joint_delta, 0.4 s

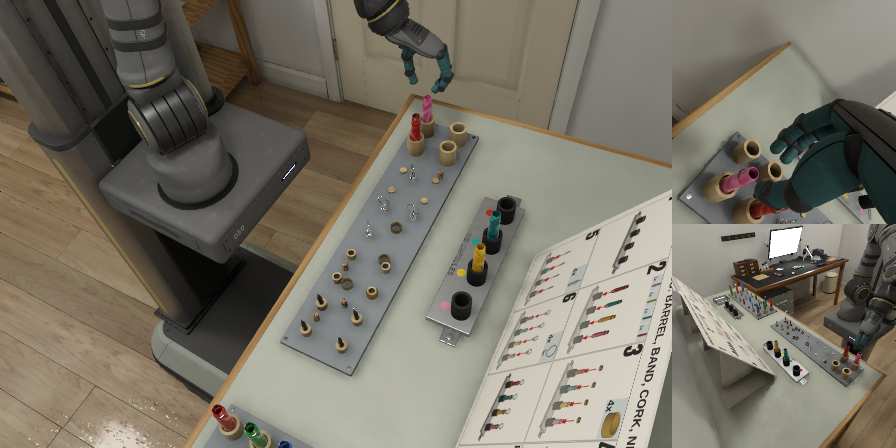R joints 22 -6 66 115 -28 42 58, 387 255 977, 0 0 -100, 100 7 0, 27, tips 12 20 105, 20 59 105, 6 59 105. Torso joints 471. Base. Camera 731 -416 1636, -39 45 -80, 84 53 -12

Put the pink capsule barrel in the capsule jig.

R514544533515419491570501i500500500m500501500 B500500500
